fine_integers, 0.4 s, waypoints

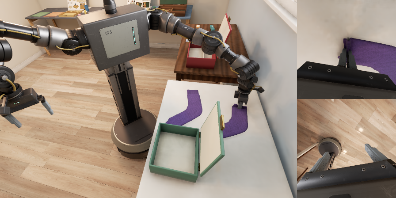R 382 -506 1128, 0 0 -100, 0 -100 0, 110. L 643 518 816, 9 7 -99, 60 -80 0, 4. Base. Camera 970 -265 1581, -65 30 -70, 49 87 -8
38223,-50592,112759,-31404,4,-4,11000,64335,51800,81586,-29377,-9863,-1693,415,0,0,0

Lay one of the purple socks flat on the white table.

38249,-50475,112812,-31416,2,-2,11000,58792,49091,85690,-29048,-11089,-1181,623,7,0,4
